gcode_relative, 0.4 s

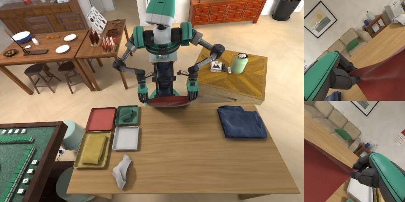R 584 -146 221, 35 5 -94, 93 13 35, 0, tips 15 55 122, 21 65 125, 4 62 124, -12 59 121, -27 63 109. L 596 174 229, 35 -5 -94, -93 13 -35, 0, tips 15 -40 125, 23 -51 126, 4 -50 126, -13 -47 121, -28 -49 109. Base. Camera 1278 -17 1108, -61 -8 -79, -1 100 -9

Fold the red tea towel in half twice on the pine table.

T1 G91 G1 X47.1 Y0.2 Z-33.4 A0.5 B-4.5 C0.0 S0.0
T1 M100 (ring) 0.0 1.1 0.0
T1 M100 (little) 0.1 -0.9 0.0
T2 G91 G1 X45.8 Y0.9 Z-30.8 A-1.0 B-4.7 C-0.1 S0.1
